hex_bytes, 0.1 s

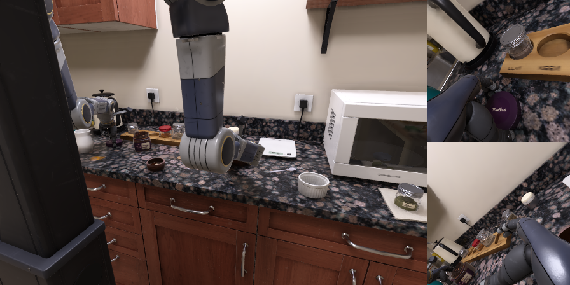R -20 291 872, -90 9 42, 42 0 91, 91, tips 15 -6 124, 24 100 125, 6 100 125, -10 40 66, -21 39 59. L -504 394 1087, 0 100 0, 42 0 -91, 69, tips 15 -6 124, 24 -90 126, 6 -90 125, -10 -40 65, -21 -39 59. Base. Camera 409, 0 35 94, 100 1 0

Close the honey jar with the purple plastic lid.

8008008008008008000B580080080080080080080080080080080080080080080080C80C79C8008008007238008008008008008008008008008008007F18017F37F0800800800
